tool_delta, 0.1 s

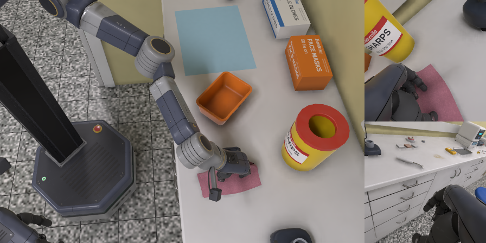R -291 727 120, 32 93 16, 64 -8 -76, 28, tips 15 17 124, 15 77 125, 7 44 75, -10 40 66, -22 39 59. L 141 884 304, 1 100 0, -98 1 -19, 26, tips 14 -18 125, 15 -75 126, 7 -44 74, -10 -40 66, -22 -39 59. Camera 900, -1 87 49, 100 1 0

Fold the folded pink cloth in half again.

R500501500500500500501t500500500m500500499r500500499l500500500 L500501504499500500493t501495500i501506500m500500499r500500500l500500500
